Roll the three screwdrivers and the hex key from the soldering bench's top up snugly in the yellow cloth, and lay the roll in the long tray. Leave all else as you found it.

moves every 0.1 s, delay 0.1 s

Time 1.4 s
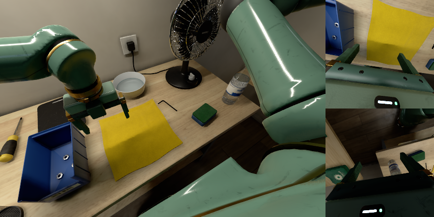C551 R614558323500600500412500453110e544520332 L459585301500600500588500547110e401519259 E472551

hold
E509499
E531497
E563494
E596491
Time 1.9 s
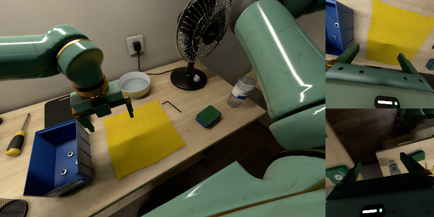C551 R624558310500600500407500464110e555520326 L467585306500600500593500536110e405519270 E478550

E623489
E639487
E642487
E632487
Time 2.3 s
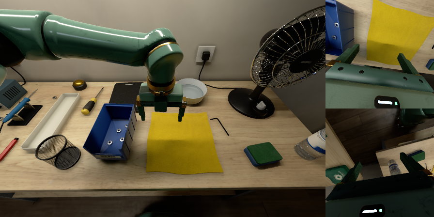C548 R648559230500600500402500519110e599521281 L513586311500600500598500481110e442520315 E511547

E610490
E578493
hold
hold
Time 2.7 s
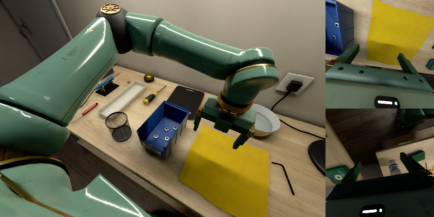C546 R636560173500600500417500556110e611522238 L544587299500600500583500444110e480521331 E534545

hold
hold
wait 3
E506499
E527497
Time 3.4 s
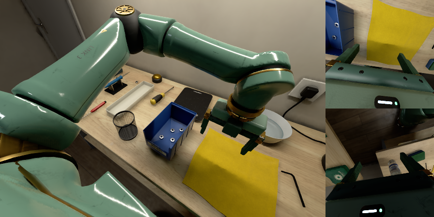C545 R635560169500600500419500558110e611522235 L546587298500600500581500442110e482521331 E535545

E559494
E588492
E603491
E598491
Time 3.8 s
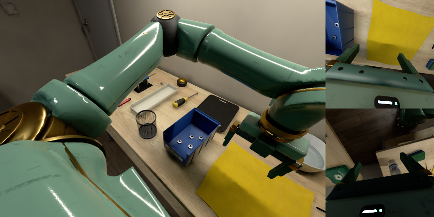C544 R610561130500600500441500581110e608523200 L565588280500600500559500419110e515522331 E553543

E573493
hold
hold
hold
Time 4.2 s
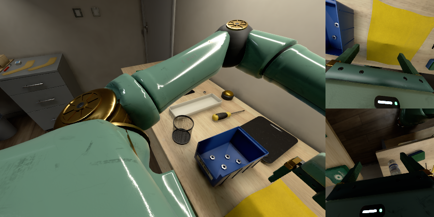C542 R582561106500600500462500593110e598523174 L576588263500600500538500407110e540523324 E568542

hold
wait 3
R499497500 L499497500
R499492500e498492500 L499491500e497488497
R499484500e495484499 L499483500e495476496
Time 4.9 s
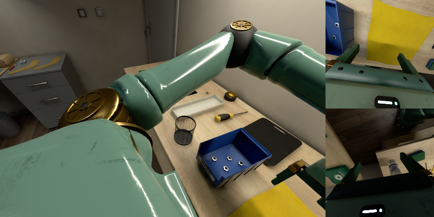C542 R581561105500600500463500593110e597522174 L576588262500600500537500407110e540521324 E568542

R498477499500500499500e494479500 L499477499500500499500e493471495
R498473499e493476500 L498473499e493471495
R499478500e495480500 L499477500e495476496
R500479500e495481500 L500479501e495477496
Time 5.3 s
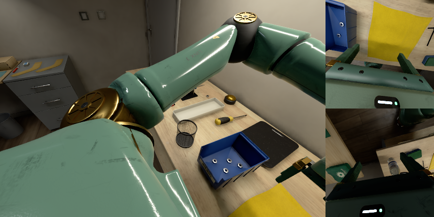C542 R584559106501600500463500593110e598521175 L579586263501600500537500407110e541517323 E568542

R500480500e495481500 L500480501e495478497
R499482500e496483501 L499482500e496480497
R500481500e496482501 L500481499e497479496
R501480500e496481501 L500481500e497477495
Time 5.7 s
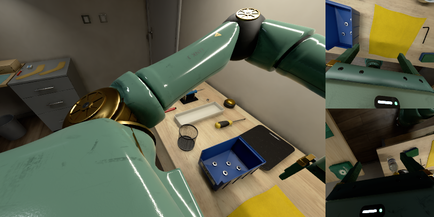C542 R587560107500600500463500593110e599522176 L582586264501600500537500407110e542516323 E568542

R501484501e497485501 L500485500e497479496
R500491501500500501500 L500492500
hold
R500500500 L500500501500500501500
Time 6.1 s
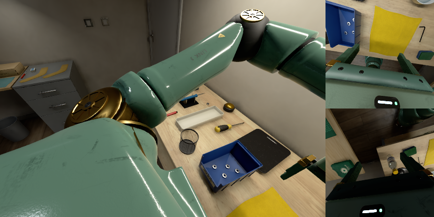C542 R589561108499600500463500593110e600525178 L584588265501600500537500407110e543518323 E568542

hold
hold
hold
hold
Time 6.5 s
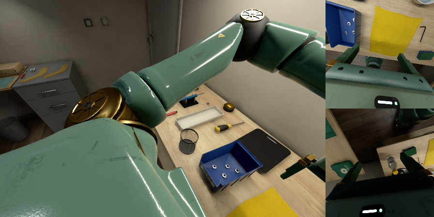C542 R589561108499600500463500593110e600525178 L584588265500600500537500407110e543518322 E568542

L499500498498498500500
L497501495494496502500e498503505
L495502492490493504500
L494502489487490505500e497513512
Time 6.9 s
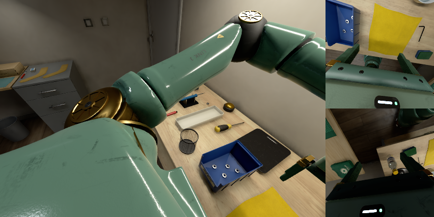C542 R589561108499600500463500593110e599525178 L583588264498600494541495409110e542520324 E568542

L494501487483486506500e495515515
L494500485480483508500e492518519
L494497484477480511500e490523521
L497493484474476513500e487526523
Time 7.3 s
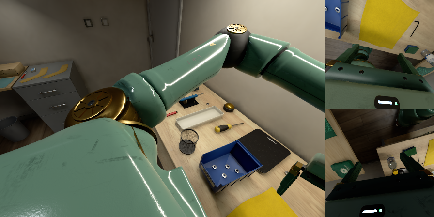C542 R590562108499600500463500593110e600526178 L581590258492594466562478425110e539529332 E568542

L502488487471472516500e483529525
L507483492469468519500
L513479500468464521500e474534527
L519478511466461524500e469532527
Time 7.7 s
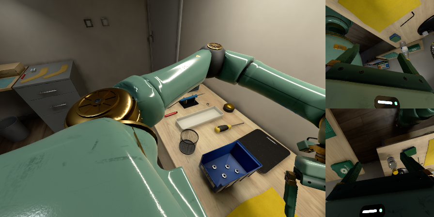C542 R590562108499600500463500593110e600526178 L583584253495568427593476472110e530542343 E568542

L526478524464459528500
L532480541463456531500e460533523
L535487559462454533500
L534497578461453535500
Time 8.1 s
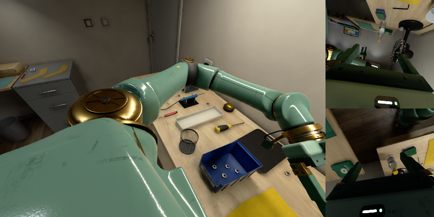C542 R589562108499600500463500593110e600525178 L596575266530527409591522537110e513555353 E568542

L528510595460452537500
L518523609459450537500
L503536620459449536500
L485545625459448535500
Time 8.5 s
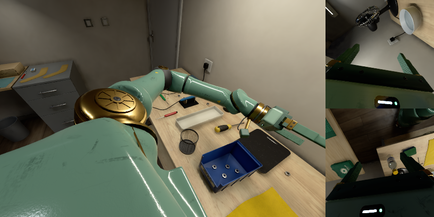C542 R589562108499600500463500593110e600526177 L606581309580511441522586547110e490562359 E568542

L469548623462448532500
L459542615467449528500
L452533604471451524500e465484501
L444528592474453521500
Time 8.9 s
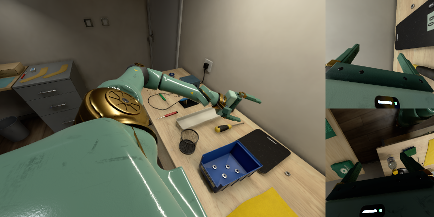C542 R589562108499600500463500593110e600525177 L592600361593536500464592486110e471556361 E568542

L435527577476455520500
L427523565477456519500
L423519550478459518500
L427514536479462517500
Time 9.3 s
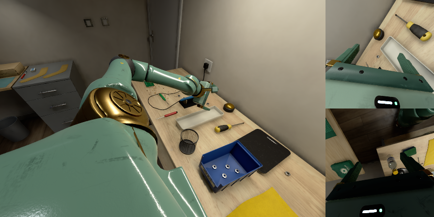C542 R589562108499600500463500593110e600526177 L563612393565567535469566431110e459548360 E568542

L436507522480465515500
L447501510481470512500
L455498502482474511500
L460495496482477511500
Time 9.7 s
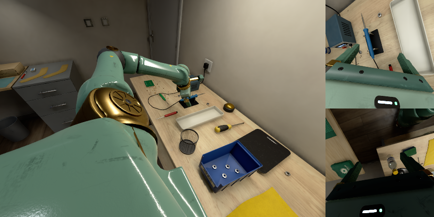C542 R589562108499600500463500593110e600526178 L537614402531588535500537407110e454543359 E568542

L465493491483481510500
L469492489485484508500
L474491488487486507500
L478491487488489507500
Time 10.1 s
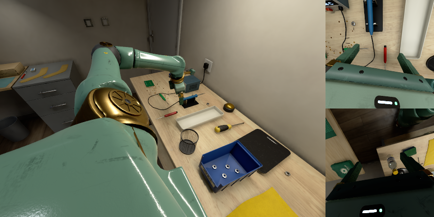C542 R589562108499600500463500593110e600526178 L522611398511598519523516404110e452540358 E568542

L482491488489491506500
L486492490491493504500
L489493492492495503500
L492494494494496503500
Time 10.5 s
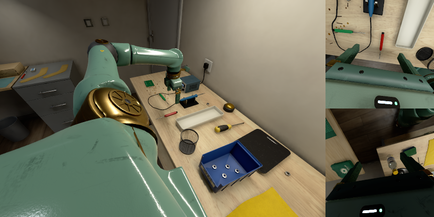C542 R589562108499600500463500593110e600526178 L514608393502600505534504406110e450538357 E568542

L495496496497498502500
L497498498498499501500
hold
L500500499500500500500
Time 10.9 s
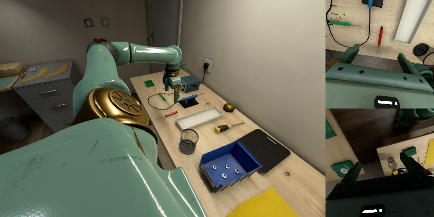C542 R589562108499600500463500593110e600526178 L512606392500600500537500407110e450538357 E568542

L500500499
hold
hold
L500508501500500500492
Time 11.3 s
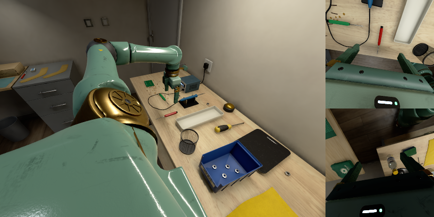C542 R589562108499600500463500593110e600526178 L513607391500600500537500407110e450538357 E568542

L500517501500499500476
L500526501
L499533501500499500479
L499540501500498500500
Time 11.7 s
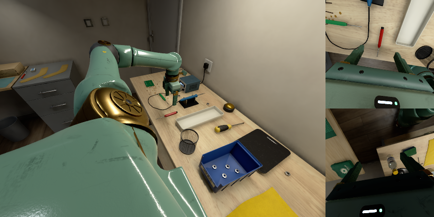C542 R589562108499600500463500593110e600526178 L512618392500600499538500408065e453541358 E568542

L500543501501498500487
L499539501
L498532500501499499493
L499523500
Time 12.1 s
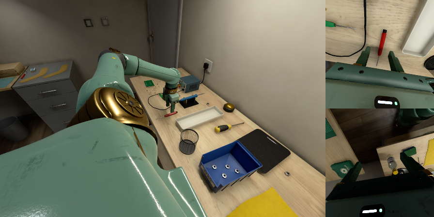C542 R589562108499600500463500593110e600525177 L512635392500600500541500409045e457547359 E568542

L500515500500499500500
L500508500
hold
hold
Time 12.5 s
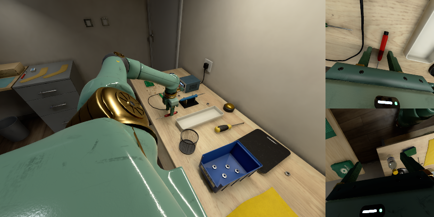C542 R589562108499600500463500593110e600526178 L512639392500600500541500409045e458549360 E568542

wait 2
L500500499
L500502498
L501505498500499499500
L501505498
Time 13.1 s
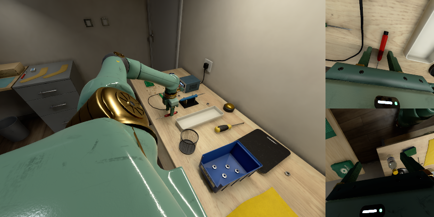C542 R589562108499600500463500593110e600526178 L512640392500600500542500409045e458549360 E568542

L500504499
L500503499
L500503500
L500503500
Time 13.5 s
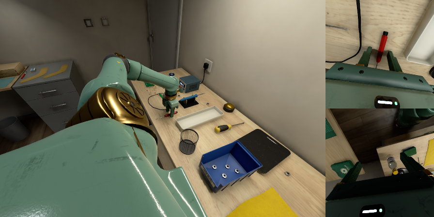C542 R589562108499600500463500593110e600526178 L512642392501600500542500409045e459550360 E568542

L499503500
L499503500
L500502500
L500502500
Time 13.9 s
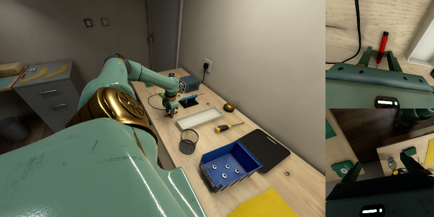C542 R589562108499600500463500593110e600526178 L512644392501600500542500409045e459551360 E568542

L499502500
L499503500
L499500500
hold
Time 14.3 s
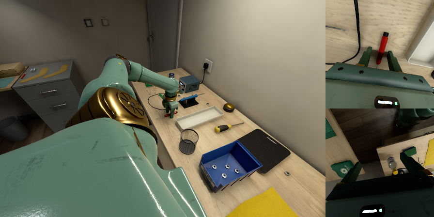C542 R589562108499600500463500593110e600526178 L512644392501600500542500409045e459551360 E568542

L500500500
hold
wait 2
L501499500
L501498500500501500492
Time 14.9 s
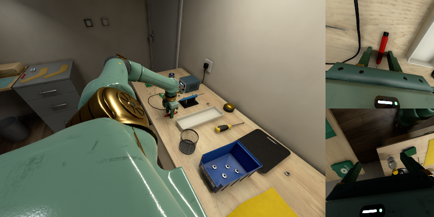C542 R589562108499600500463500593110e600526178 L512644392501600500542500409045e459551360 E568542

L501498500
hold
L500499500500500500492
hold
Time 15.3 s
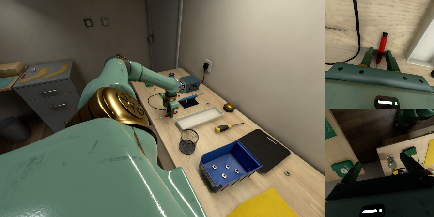C542 R589562108499600500463500593110e600526178 L513643392500600500541500409029e459551360 E568542

L500500500500500500492
hold
L500500499500500500492
hold
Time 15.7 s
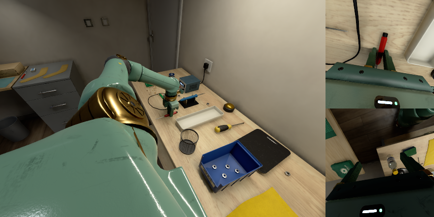C542 R589562108499600500463500593110e600526178 L513643392500600500541500409015e459551360 E568542

L499499500500500500494
hold
L500500500500500500494
L500500500
hold
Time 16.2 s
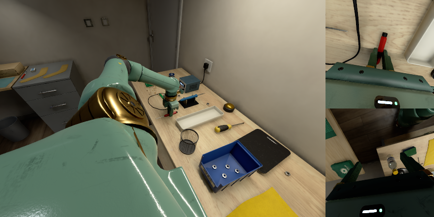C542 R589562108499600500463500593110e600526178 L513643392500600500541500409015e459551360 E568542

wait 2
L499491500
L499480500
L499471500
L500465499
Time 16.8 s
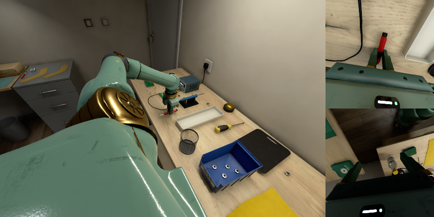C542 R589562108499600500463500593110e600526178 L512636392500600500541500409015e457547359 E568542

L503460495499503500500
L506458491499506501500
L512459486500508501500
L519463481500508500500
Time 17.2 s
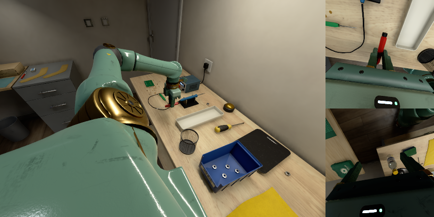C542 R589562108499600500463500593110e600526178 L515618388500600500534500406015e453541358 E568542

L522471478499507500500
L521478478499506500500
L517485482500505500500
L513490487500504500500
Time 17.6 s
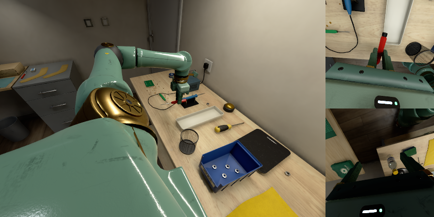C542 R589562108499600500463500593110e600526178 L524608379500600500525500403015e455542359 E568542

L507495493
L502498498
hold
hold
E494501
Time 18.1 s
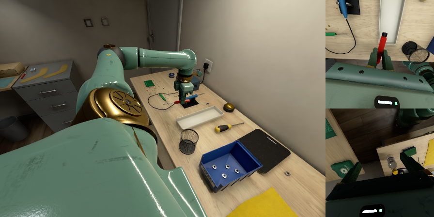C542 R589562108499600500463500593110e600526178 L526606378500600500524500403015e456543359 E568542

E476502
E449505
E418507
E390510
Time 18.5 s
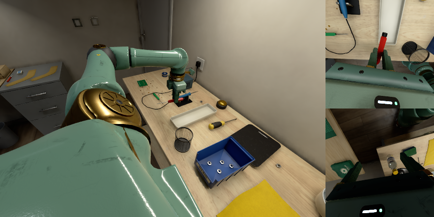C543 R604562121499600500451500587110e605525191 L506606380500600500536500407015e439543352 E561543

E367511
E350513
E341514
E340514
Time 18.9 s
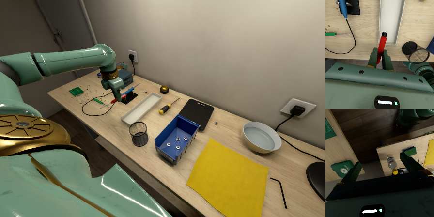C546 R646560197500600500411500546110e608524256 L421605358500600500582500442015e381541299 E527546

E347513
E363512
E385510
E413507
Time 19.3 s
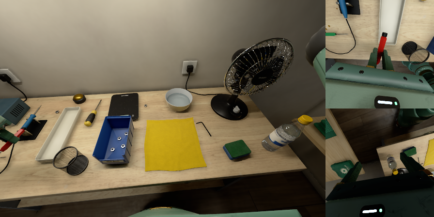C549 R635559293500600499402500482110e569523316 L359604283500600500600500504015e363540211 E489549

E445504
hold
hold
hold
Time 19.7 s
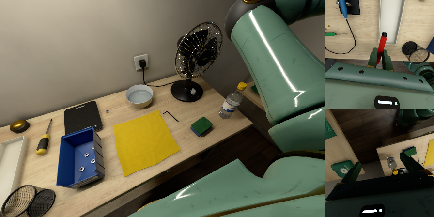C550 R616559324500600499409500459110e546523331 L350603248500600500596500528015e371540179 E475550

hold
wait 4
R502499499499500499500
R504498497497499497500
R505497496495499495500
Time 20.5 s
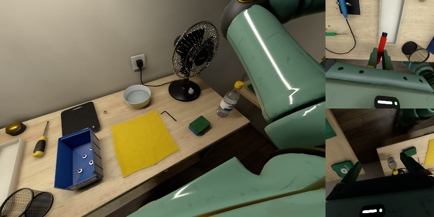C550 R616559324501600498409501458110e546523331 L350603247500600500596500529015e372540178 E475550

R506495495493499494500
R508493494491498492500
R510492493489497490500
R511489493487497488500e498525503
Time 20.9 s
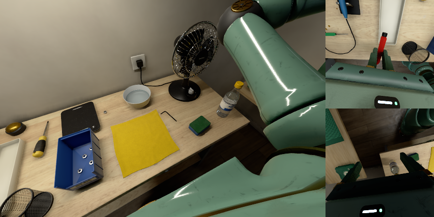C550 R619556322512598486411505455110e544529332 L350603247500600500596500529015e372540178 E475550

R511486493484497486500
R510483494482497485500
R509480495481496484500
R508477498479496482500e499535498
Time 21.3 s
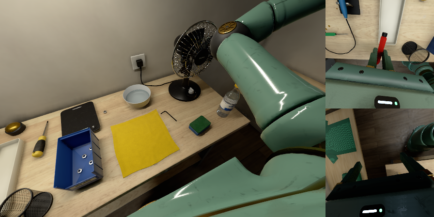C550 R623549319534587464415512449110e543540332 L350603247500600500596500529015e372540178 E475550

R505473502477495480500
R501471506475495479500e501541494
R495470511473495477500
R490469518471494476500e503546488
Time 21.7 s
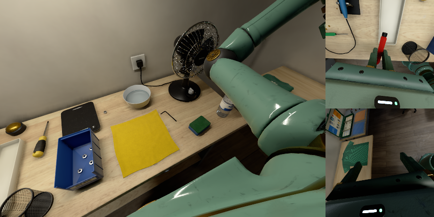C550 R624537321560555441424516437110e543559330 L350603247500600500596500529015e372540178 E475550

R483469525469493475500
R475471531467493473500e506547481
R465474539463492472500
R455478547459493470500e513547473
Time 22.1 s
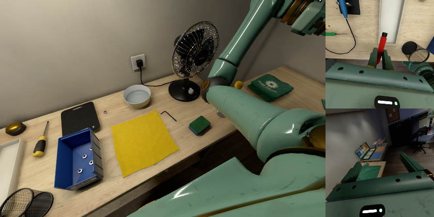C550 R615524333577496436437509423110e545578322 L350603247500600500596500529015e372540178 E475550

R442487555455494468500e518547469
R430504560453495467500
R419526563452495464500e521543460
R408551561452496461500
